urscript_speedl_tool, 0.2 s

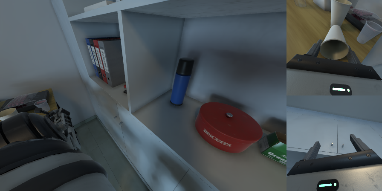R 361 -366 -316, 15 -97 17, 37 -10 -92, 97. L -678 499 413, -93 38 5, 6 1 100, 74. Base. Head 38 35. Camera 536, 0 57 82, 100 0 0

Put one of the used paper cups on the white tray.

speedl(in_tool([0.000, 0.000, 0.000, 0.00, 0.00, 0.00]), a=5) # right
rq_move(30) # right
speedl(in_tool([0.050, 0.000, -0.024, -0.01, 0.00, 0.01]), a=5) # left
rq_move(90) # left
set_base([0.000, 0.000, 0.00])
set_head([0.00, 0.00])
